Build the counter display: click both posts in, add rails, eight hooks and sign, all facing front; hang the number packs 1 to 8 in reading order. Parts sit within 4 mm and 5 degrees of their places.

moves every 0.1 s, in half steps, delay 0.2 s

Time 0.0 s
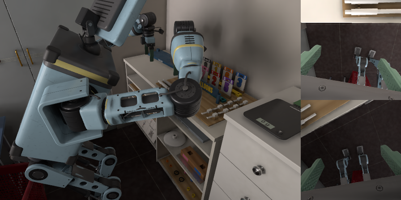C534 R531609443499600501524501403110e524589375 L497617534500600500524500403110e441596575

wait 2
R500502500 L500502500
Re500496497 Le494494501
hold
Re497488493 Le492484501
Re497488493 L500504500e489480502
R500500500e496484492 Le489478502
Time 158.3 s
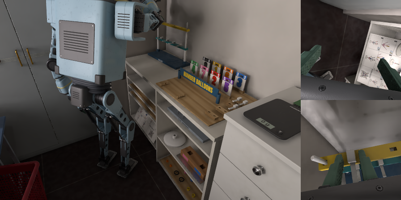C534 R524592685558573536553500415030e506577594 L371757601546580539572441537110e332637574

R513500460
R524506446e554532469
R532508434
R539512421
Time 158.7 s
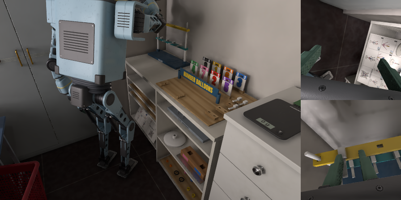C534 R526591677558573536553500415030e514582589 L370757601546580539572441537110e332637574

R543516414
R547518409
R549516407500502500500
R551518408e561532425
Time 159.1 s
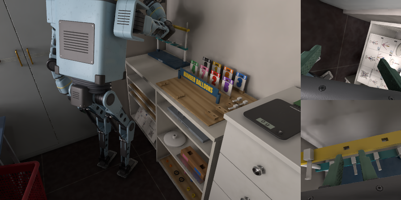C534 R534593661558573536553500415030e525590580 L371757601546580539572441537110e332637574

R551520408e558526420
R553520408
R554520411500502500500
R554526411
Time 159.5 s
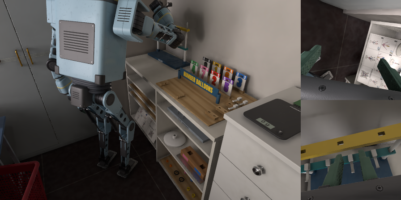C534 R545597640559572536552500415030e538598563 L371757601546580539572441537110e332637574

R556526411
R556528413
R557530416e532498386
R559532416e527488381
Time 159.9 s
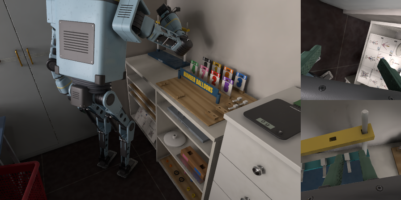C534 R558603618559572536552500414030e549603536 L371757601546580539572441537110e332637574

R559534416501502498500e521482379
R559538416
R557536418
R549530422
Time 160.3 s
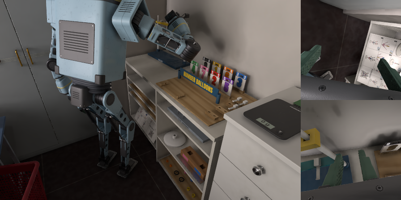C534 R571611600560571536551500414030e554599510 L371757601546580538572441537110e332637574

R542528426
R533520436e507398419
R526514449e511370443
R521514458e511344472
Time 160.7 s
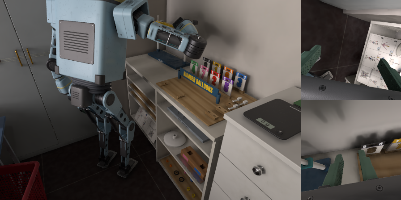C534 R580616585561571536551500414030e555588492 L370757601546580539572441537110e332637574

R516514461e503342495
R519514451e492358500
R526520430e479376494
R533522412e469400484
